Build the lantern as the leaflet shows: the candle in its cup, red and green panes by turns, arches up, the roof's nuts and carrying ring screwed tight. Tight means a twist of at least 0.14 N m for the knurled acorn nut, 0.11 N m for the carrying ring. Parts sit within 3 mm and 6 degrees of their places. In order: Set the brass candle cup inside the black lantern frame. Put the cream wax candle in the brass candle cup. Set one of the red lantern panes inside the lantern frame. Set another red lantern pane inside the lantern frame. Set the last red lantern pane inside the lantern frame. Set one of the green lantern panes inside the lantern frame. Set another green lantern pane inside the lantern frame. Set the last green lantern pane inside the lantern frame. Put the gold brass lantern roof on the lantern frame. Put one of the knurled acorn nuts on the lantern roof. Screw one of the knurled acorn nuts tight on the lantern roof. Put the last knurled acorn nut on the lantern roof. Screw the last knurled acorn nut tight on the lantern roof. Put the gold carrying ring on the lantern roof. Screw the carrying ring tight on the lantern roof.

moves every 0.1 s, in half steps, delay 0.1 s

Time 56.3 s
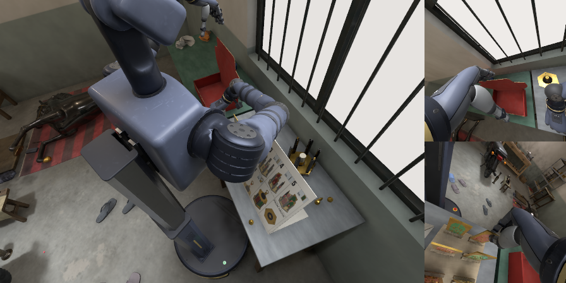C552 R478698435493600499402493479000t515537624i517550625m506544572r490540564l479539559e534634374 L485598473500600500433500426096t515512623i521394624m504394625r487393622l472396602e413606470

R504392498t501512496m500500497r500500497l501501497
R515394498m500500497r500500497
R541406497m500500497r500500497l500500498e542454492
R571426497m500500497r500500497l500500498e547456484
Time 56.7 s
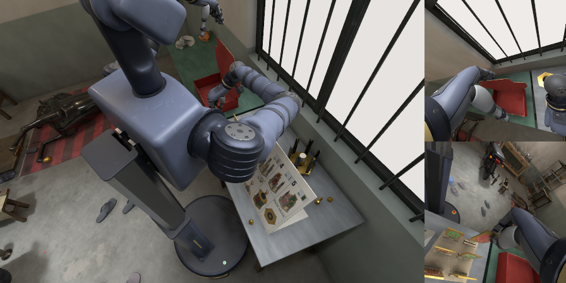C552 R480676434493600499402493479000t515537624i517550625m506544569r490540561l479540555e542624375 L485598473500600500433500426096t515512623i521394624m504394625r487393622l472396602e413606470

R594452501500502500500e544464481
R608474506m500500497r500501498l500501498
R614488509
R612494507
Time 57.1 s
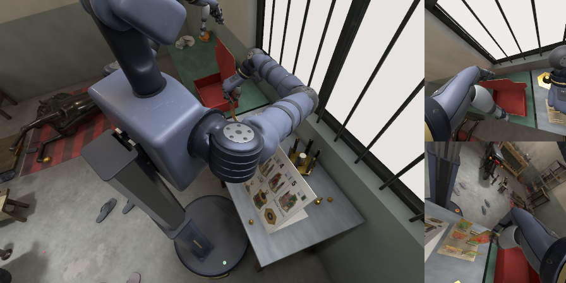C552 R498668435493600499402493480000t515537624i517550625m506544566r491540558l479540553e551617370 L485598473500600500433500426096t515512623i521394624m504394625r487393622l472396602e413606470

R610494500m500501498r499501499l500501499
R610494489
R606496475e531484469
R601496460t502511497r500501499l500500499e538486461
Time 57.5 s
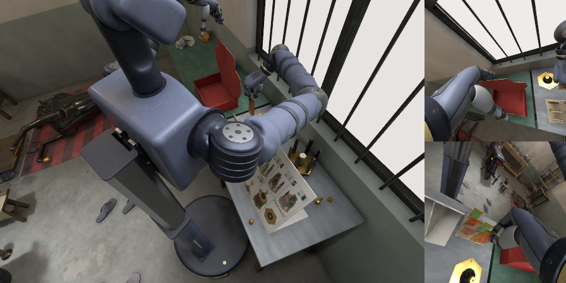C552 R524666434493600499402493480000t515537624i517550625m506545563r490541557l478542552e556615366 L485598473500600500433500426096t515512623i521394624m504394625r487393622l472396602e413606470

R591496442e545490441
R580496427501500499500
R568496413
R559496405
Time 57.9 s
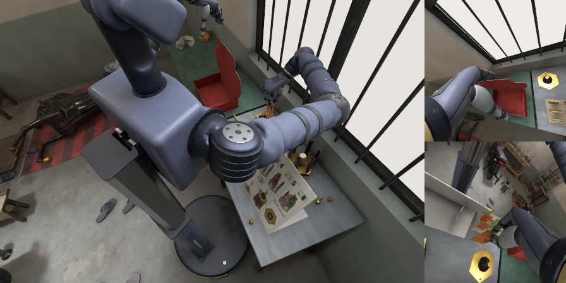C552 R543665421494600500402494480000t515537624i517550625m506545563r490542556l478542551e566613354 L485598473500600500433500426096t515512623i521394624m504394625r487393622l472396602e413606470

R549496399e542496403
R543496396e536490398
R536496395
R535498396
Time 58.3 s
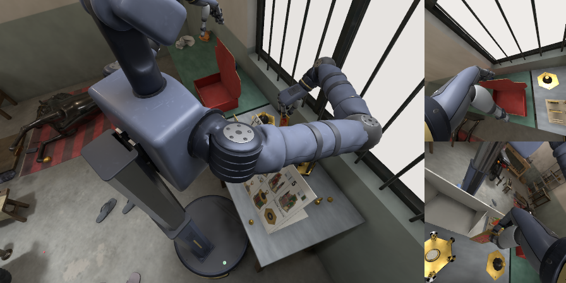C552 R554665399494600500402494480000t515537624i517550625m506545563r490542556l478542551e575612333 L485598473500600500433500426096t515512623i521394624m504394625r487393622l472396602e413606470

R535506405
R534512420
R526520448
R517522472
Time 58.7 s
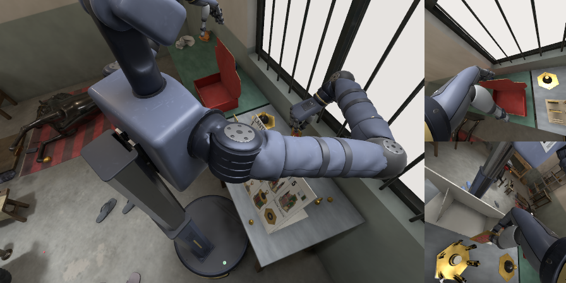C552 R560666382494600500402494480000t515537624i517550625m506545563r490542556l478542551e578612314 L485598473500600500433500426096t515512623i521394624m504394625r487393622l472396602e413606470

R509516490
hold
hold
hold
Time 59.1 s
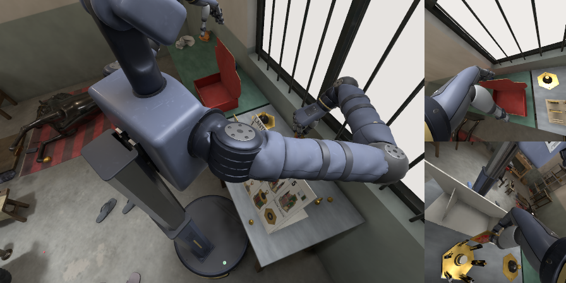C552 R563669378493600500402494480000t515537624i517550625m506545563r490542556l478542551e577612311 L485598473500600500433500426096t515512623i521394624m504394625r487393622l472396602e413606470

hold
R500510500503502500500t503512496r500501500
R501522499506504500500e499500489
R500526497
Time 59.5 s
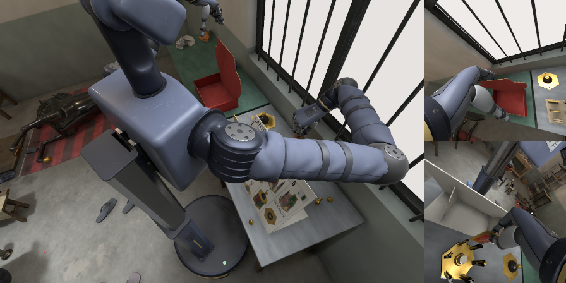C552 R563671378494600501402494481000t515537624i517550625m506545563r490543556l478542551e577613311 L485598473500600500433500426096t515512623i521394624m504394625r487393622l472396602e413606470

R500522497
R499520499
R500516500500502500500
R500510500
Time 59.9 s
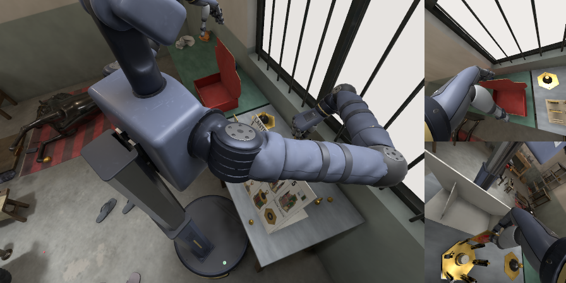C552 R563675378494600502402494482000t515537624i517550625m506545563r490543556l478542551e577614310 L485598473500600500433500426096t515512623i521394624m504394625r487393622l472396602e413606470

hold
hold
hold
R499516501
R499536501
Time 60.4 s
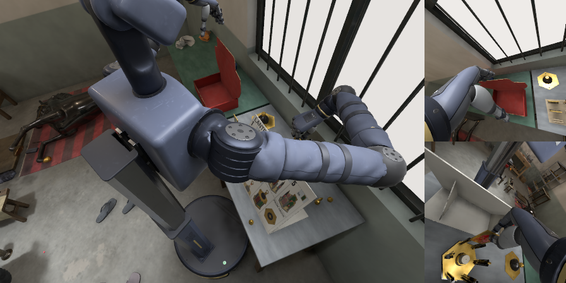C552 R563676378494600502402494483000t515537624i517550625m506545563r490543556l478542551e577614310 L485598473500600500433500426096t515512623i521394624m504394625r487393622l472396602e413606470

R500554500
R501564501501500501500
R501574501
R500578500
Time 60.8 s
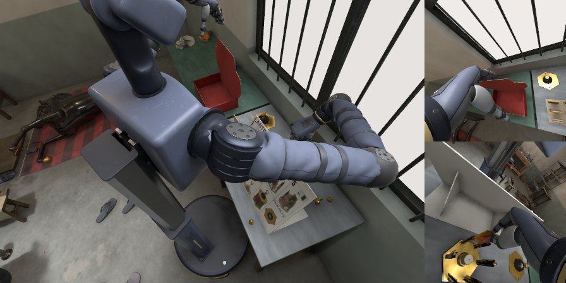C552 R563687378493600503402494483000t515537624i517550625m506545563r490543556l478542551e575619312 L485598473500600500433500426096t515512623i521394624m504394625r487393622l472396602e413606470

R499568501e491522519
R499550501
R499534501
R499524501t501509497i501492497
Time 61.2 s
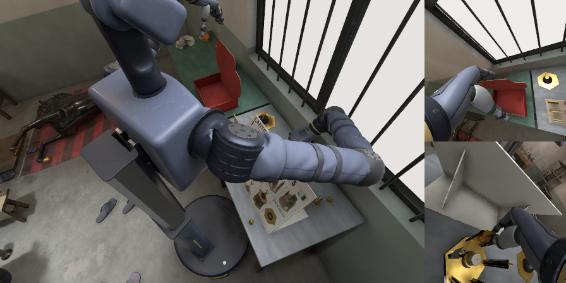C552 R563701378493600503402493483000t516537624i517550625m506545563r490543556l478542551e573624315 L485598473500600500433500426096t515512623i521394624m504394625r487393622l472396602e413606470

R499512501t500503499i500497499
Rt500499500i500501500
R499500501t500498500i500502500
Rt500497500i499503500
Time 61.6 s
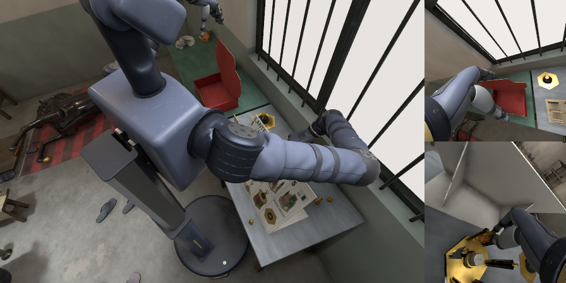C552 R563704378493600503402494483000t516536625i517550625m506545563r490543556l478542551e573626316 L485598473500600500433500426096t515512623i521394624m504394625r487393622l472396602e413606470

Rt500496500i499504500
Rt500494500i499510500m500499505r500498503l500499504
Rt500498500m500499504r500497504l500499503
Rm500499507r500499505l501498506
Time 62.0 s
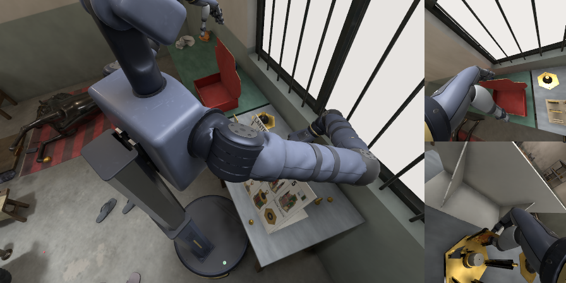C552 R563704378493600503402494483004t515531625i516555625m506544564r490542557l478541552e573626316 L485598473500600500433500426096t515512623i521394624m504394625r487393622l472396602e413606470

Rm500500505r500499503l501500503
R501498499m500500505l500500503
Rm500500503r500500502l500500502
Rm500500502r500500502
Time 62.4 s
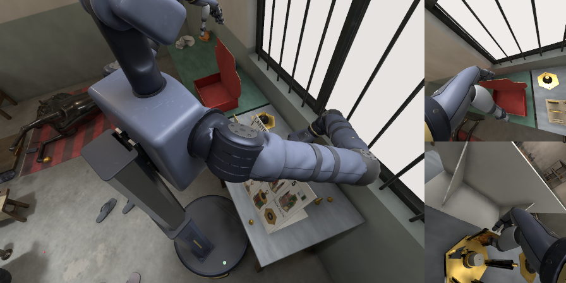C552 R563704378493600503402494483007t515531625i516562625m506543572r490540562l478540557e573626316 L485598473500600500433500426096t515512623i521394624m504394625r487393622l472396602e413606470

Rm500500502r500500502
Rr500500502l501500501
Rr500500502 Lm500501500
Rr500500502 Li498500500m500515500r500508501l500501501
Rl500499501 Li496500500m500547485r500538496l502520507
Li495500500m501555465r502563471l505552498
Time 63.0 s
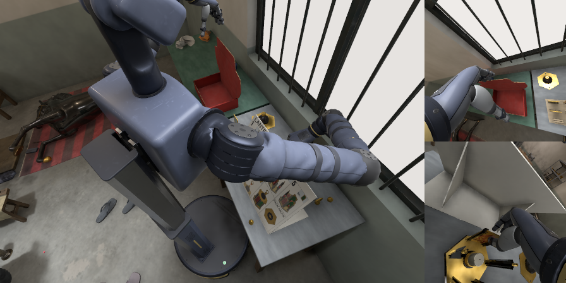C552 R563704378493600503402494483007t515531625i516562625m506543574r490540566l479540559e573626316 L485598473500600500433500426096t515512623i520394624m504404625r487399622l472397603e413606470

Lm502540454r502553450l507562471
Li498500500m502517465r502525452l505540452
Lr501504474l502513464
Ll500500483
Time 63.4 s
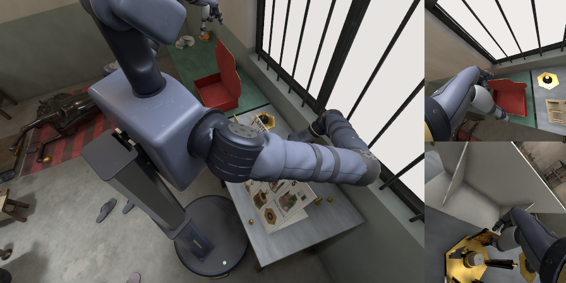C552 R563704378493600503402494483007t515531625i516562625m506543574r490540566l479539560e573626316 L485598473500600500433500426072t515512623i516395624m506456577r490460571l479462569e413606470

Lr500500498l500499496
Lr500500498l500499497e487490502
Le473470503
Le459458503
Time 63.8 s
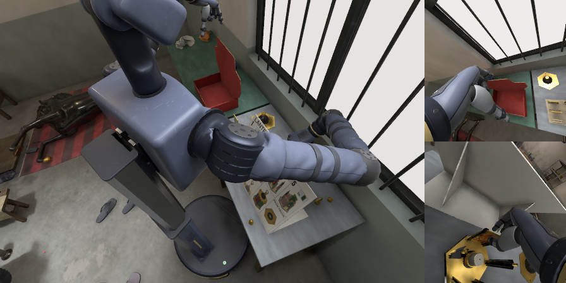C552 R563704378493600503402494483007t515531625i516562625m506543574r490540566l479539560e573626316 L485598473500600500433500426072t515512623i515394624m506457575r490460566l478461560e412605470

Le456448501
Le457452499
Le462452498
Re501500499 Le466454496
